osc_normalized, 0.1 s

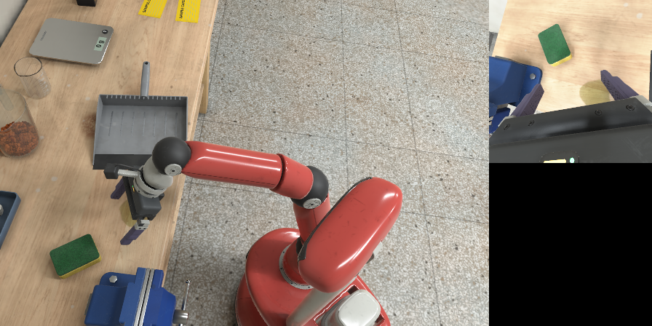R 345 457 964, 14 55 -82, 94 -34 -6, 110. Camera -80 560 1857, 35 -40 -85, -63 -77 10

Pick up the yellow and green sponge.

[0.012, 0.119, -0.003, 0.022, -0.029, 0.065, -1.00]
